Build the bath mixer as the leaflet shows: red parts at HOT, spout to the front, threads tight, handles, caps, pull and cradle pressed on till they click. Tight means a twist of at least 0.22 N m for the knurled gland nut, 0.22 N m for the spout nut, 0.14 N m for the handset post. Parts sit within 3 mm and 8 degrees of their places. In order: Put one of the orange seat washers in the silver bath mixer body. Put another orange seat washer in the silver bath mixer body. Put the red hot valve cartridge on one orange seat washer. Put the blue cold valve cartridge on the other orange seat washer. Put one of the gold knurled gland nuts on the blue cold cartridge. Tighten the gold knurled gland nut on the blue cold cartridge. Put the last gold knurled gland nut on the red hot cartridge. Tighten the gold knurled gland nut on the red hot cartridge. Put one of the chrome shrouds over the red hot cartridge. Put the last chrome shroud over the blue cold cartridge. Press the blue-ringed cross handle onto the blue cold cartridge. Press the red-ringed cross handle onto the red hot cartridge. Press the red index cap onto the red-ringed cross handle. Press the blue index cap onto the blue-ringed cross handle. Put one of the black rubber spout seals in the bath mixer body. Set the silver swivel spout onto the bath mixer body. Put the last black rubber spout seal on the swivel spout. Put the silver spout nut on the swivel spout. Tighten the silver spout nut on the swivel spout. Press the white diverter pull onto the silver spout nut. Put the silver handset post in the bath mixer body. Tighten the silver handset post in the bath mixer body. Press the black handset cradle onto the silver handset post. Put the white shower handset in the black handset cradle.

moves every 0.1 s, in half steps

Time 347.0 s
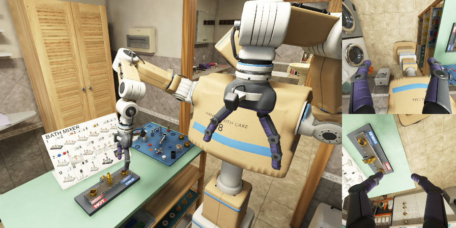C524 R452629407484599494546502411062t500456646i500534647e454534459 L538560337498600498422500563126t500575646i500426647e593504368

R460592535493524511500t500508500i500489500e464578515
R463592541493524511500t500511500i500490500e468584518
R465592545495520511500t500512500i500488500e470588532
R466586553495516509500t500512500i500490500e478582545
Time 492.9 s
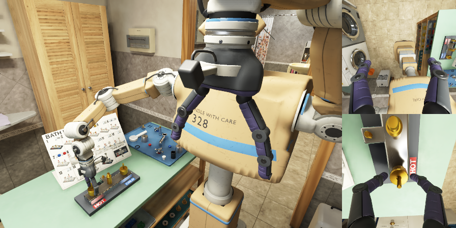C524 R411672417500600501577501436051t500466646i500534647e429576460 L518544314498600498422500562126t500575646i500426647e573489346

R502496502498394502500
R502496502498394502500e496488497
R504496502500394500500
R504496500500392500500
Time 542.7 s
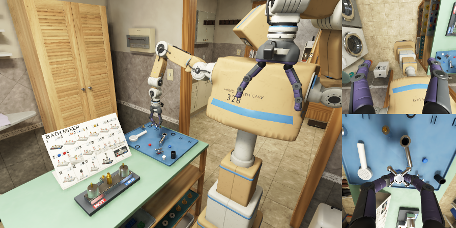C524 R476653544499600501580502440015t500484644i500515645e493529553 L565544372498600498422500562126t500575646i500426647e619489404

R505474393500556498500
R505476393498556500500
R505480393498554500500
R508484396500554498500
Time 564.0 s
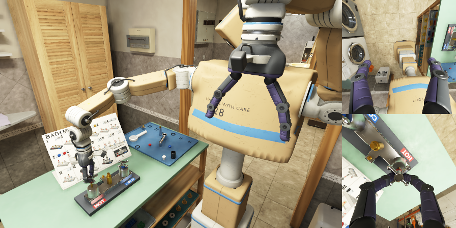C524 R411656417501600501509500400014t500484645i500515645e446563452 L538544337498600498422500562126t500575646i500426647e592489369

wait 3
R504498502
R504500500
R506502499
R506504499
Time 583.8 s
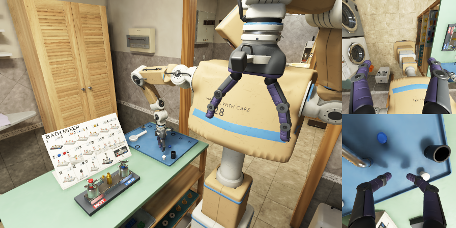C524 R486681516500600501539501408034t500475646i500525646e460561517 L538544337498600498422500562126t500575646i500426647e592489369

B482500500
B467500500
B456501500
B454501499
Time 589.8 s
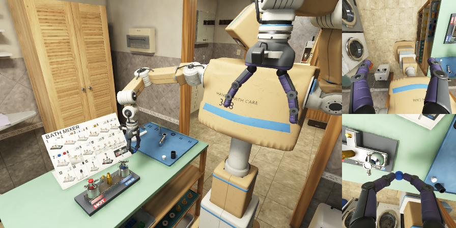C524 R451653467500600499539501592014t500485645i500515646e464563516 L552544355498600498422500562126t500575646i500426647e606489386

R442476416500412502500e469500405
R447480428500418502500e473484409
R464498450500446502500e484486431
R481514474500474504500
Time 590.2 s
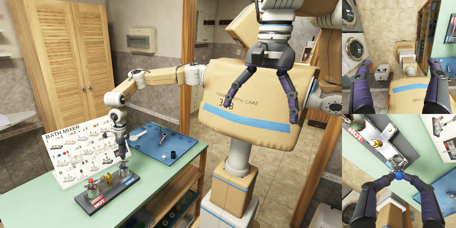C524 R440652453501600499491501600014t500485645i500515646e459562499 L552544354498600498422500562126t500575646i500426647e606489386

R493520491
R502516500
R504508500
hold
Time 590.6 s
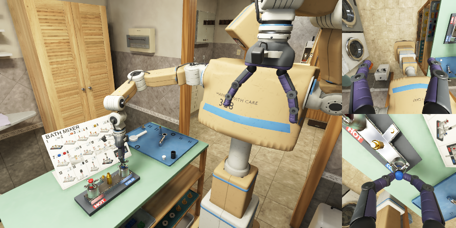C524 R440655453500600499489501599014t500485645i500515646e459563496 L552544355498600498422500562126t500575646i500426647e606489387

hold
hold
hold
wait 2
R504500502
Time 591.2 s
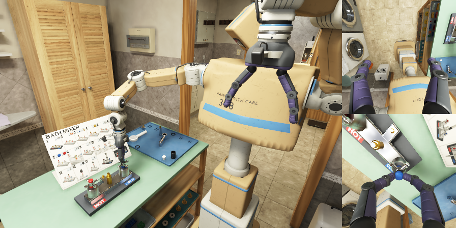C524 R440655453500600499489501599014t500485645i500515646e459563497 L552544355498600498422500562126t500575646i500426647e606489387

R504502500
R504506500
R504506500
R502508500
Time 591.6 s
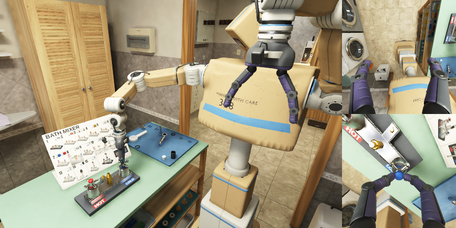C524 R440657453500600499489501599014t500485645i500515646e459564496 L552544354498600498422500562126t500575646i500426647e606489387

R502506500
R504506500
R504508502
R504510500
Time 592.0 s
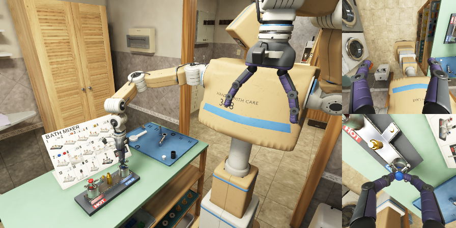C524 R440659453500600499489501599014t500485645i500515646e459564496 L552544355498600498422500562126t500575646i500426647e606489387

R502496500
hold
hold
hold
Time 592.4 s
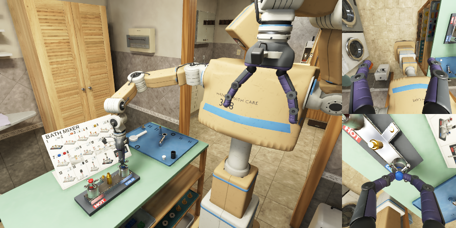C524 R440658453500600499489501599014t500485645i500515646e459564496 L552544355498600498422500562126t500575646i500426647e606489387

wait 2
R504496500t500509497i500486495
Rt500501500i500499500
Rt500498500i500502500
Rt500496500i500504500
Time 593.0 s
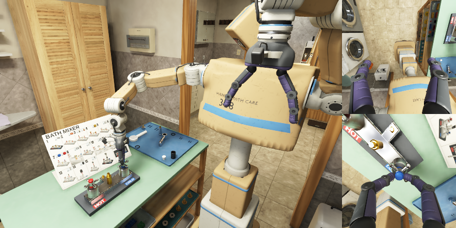C524 R440658452500600499489501599019t500483646i500518646e459564496 L552544355498600498422500562126t500575646i500426647e606489386

R504496502t500493500i500506500
Rt500493500i500507500
Ri500505500
Ri500502500
hold
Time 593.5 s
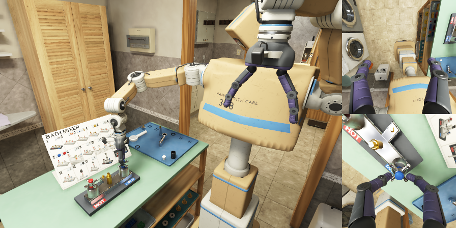C524 R440658453500600499489501599033t500475646i500525646e459564496 L552544355498600498422500562126t500575646i500426647e606489387

hold
R504486502
R504470502
R512462519t500501500i500497499
R528468551t500507498i500488497
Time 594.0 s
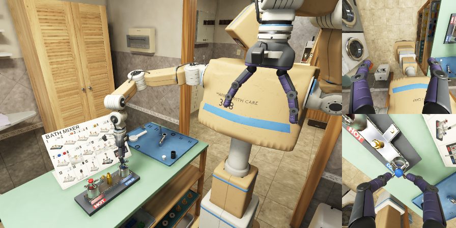C524 R441654454500600499489501599032t500475646i500524646e459562499 L552544354498600498422500562126t500575646i500426647e606489387

R541480578500498500500t500503500i500495499
R549498591t500499501i500503501
R552508597i500506502
R550510597
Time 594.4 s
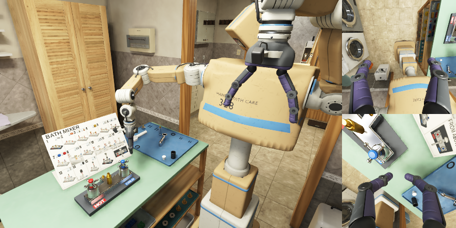C524 R450653472499600499488501599028t500477646i500522646e464559517 L552544355498600498422500562126t500575646i500426647e606489387

R552510597t500499500
R552512599
R552514599500498498500
R554514598
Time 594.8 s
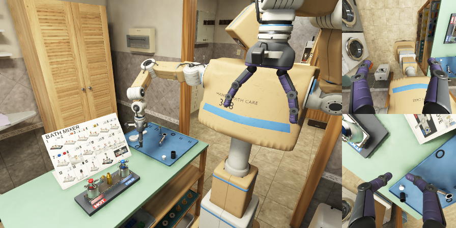C524 R460656493500600499488500599030t500476646i500523646e473553534 L552544355498600498422500562126t500575646i500426647e606489386

R556516600e553464560
R554516596e552468550
R552516597e552470544
R552518599
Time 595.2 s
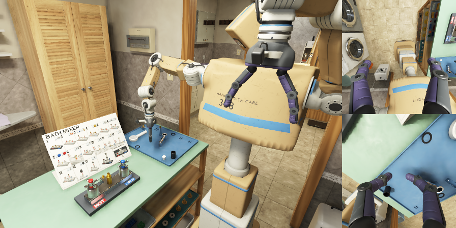C524 R471660514500600499487500599030t500476646i500523646e484546545 L552544355498600498422500562126t500575646i500426647e606489386

R552522599
R550522599500498500500
R552522599
R552524597e509496505
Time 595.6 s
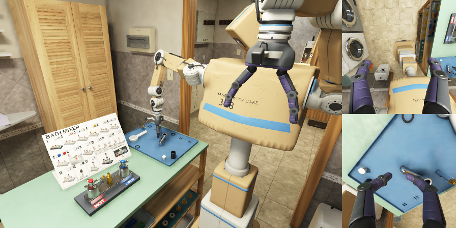C524 R482666535500600500486500599030t500476646i500523646e491542549 L552544355498600498422500562126t500575646i500426647e606489386

R547522587e487502491
R536518568e472514483
R529514557500500502500e458524473
R527514555e436544451
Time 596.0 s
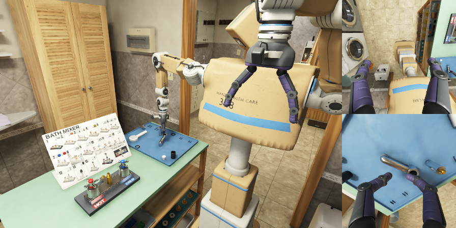C524 R489670552500600499486501599030t500476646i500523646e486544545 L552544355498600498422500562126t500575646i500426647e606489386

R534520564
R543524571
R539522558498500502500
R531514541
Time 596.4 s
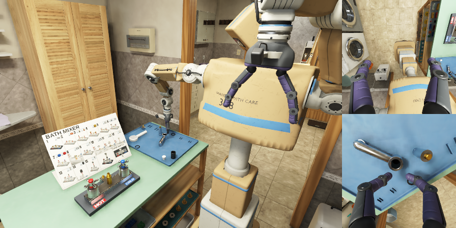C524 R497675565501600499486501599030t500476646i500523646e477563536 L552544355498600498422500562126t500575646i500426647e606489386

R516506520
hold
hold
hold
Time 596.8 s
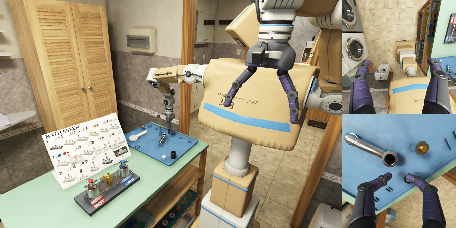C524 R498676568500600499486501599030t500476646i500523646e478567536 L552544354498600498422500562126t500575646i500426647e606489386

hold
hold
B496500500
B485500501
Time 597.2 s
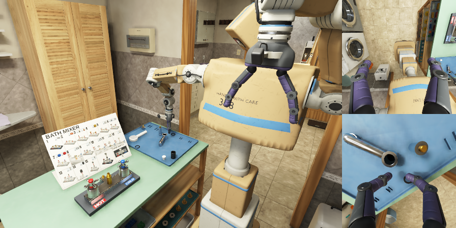C524 R499676569500600499486501599030t500476646i500523646e478567537 L553544355499600498422500562126t500575646i500426647e606489387

B472500501
B464500501
B468500501
B482500501
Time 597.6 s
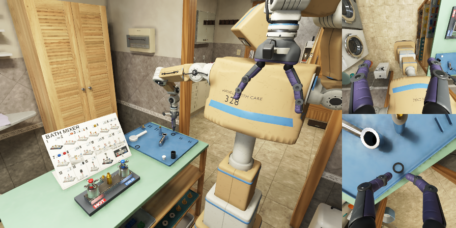C524 R508677580499600499486501599030t500476646i500523646e486568546 L563543368498600498421500562126t500575646i500426647e615488397

hold
hold
hold
hold
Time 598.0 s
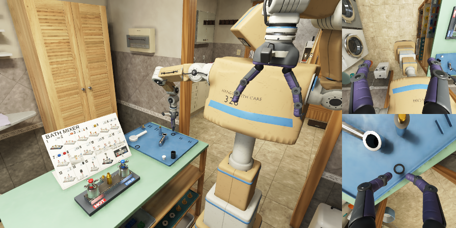C524 R506676578500600499486501599030t500476646i500523646e486567547 L561545365499600499421500562126t500575646i500426647e615489397

hold
hold
hold
hold
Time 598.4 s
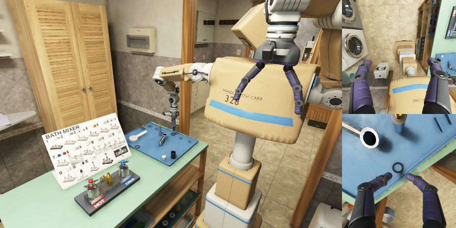C524 R507676579500600499486501599030t500476646i500523646e486567547 L562544366498600498421500562126t500575646i500426647e615489398

hold
R504508498
R506520497
R506530497
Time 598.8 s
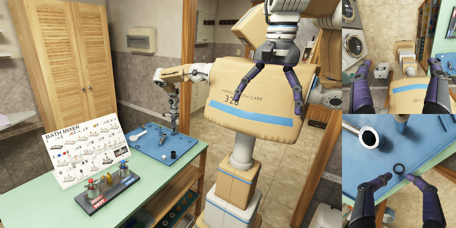C524 R507680579500600499486501599030t500476646i500523646e487570547 L562544366498600498421500562126t500575646i500426647e615489398

R502536498e510526499
R500532498e513522505
R502524498e508516501
R502512498
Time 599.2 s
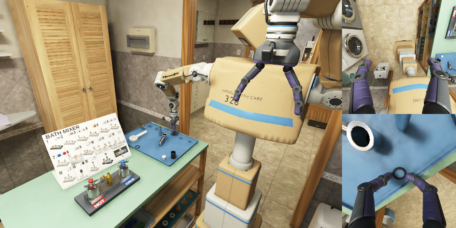C524 R507686578500600499486501599030t500476646i500523646e489575547 L562544366498600498421500562126t500575646i500426647e615489398

hold
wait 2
R502498502
R502500504
hold
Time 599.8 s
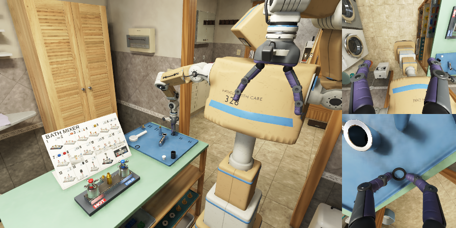C524 R507687578500600499486501599030t500476646i500523646e489576547 L562544366498600498421500562126t500575646i500426647e615489398

R502500502
R502500500t500505500i500495500
hold
R504498500t500505500i500495500
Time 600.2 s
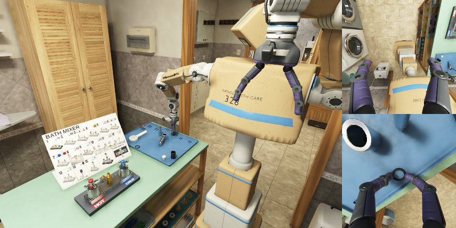C524 R507687578500600499486501599024t500480646i500521647e489576547 L562544366498600498421500562126t500575646i500426647e615489398

Rt500501499i500497499
R502500500t500505498i500491497
Rt500508498i500487496
hold
R504502500
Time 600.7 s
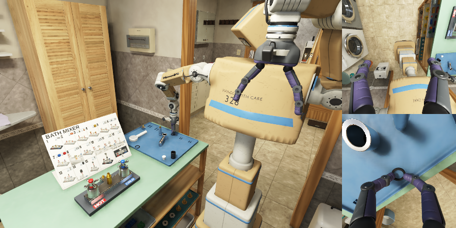C524 R507687579500600499486501599018t500483645i500517646e489576547 L562544366498600498421500562126t500575646i500426647e615489398

Rt500505498
R504500498
hold
hold
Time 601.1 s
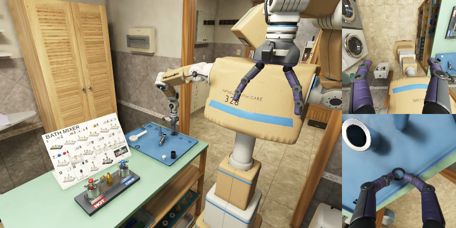C524 R507687579500600499486501599018t500483645i500517646e489576547 L562544366498600498421500562126t500575646i500426647e615489398

hold
hold
R502490500
R502476498
R497458490
